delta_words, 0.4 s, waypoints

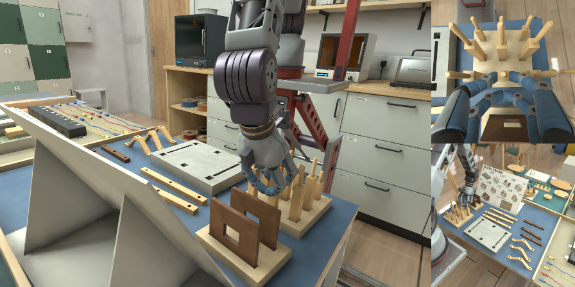R 124 266 460, 31 90 31, 72 0 -70, 12, tips 18 -13 145, 18 15 145, -18 5 142, -18 -5 142. Base. Camera 356, 1 36 93, 100 -3 0

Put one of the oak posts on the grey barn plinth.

R left 1 up 12 away 1 close 12t500520490i500470485m500481489r500519489
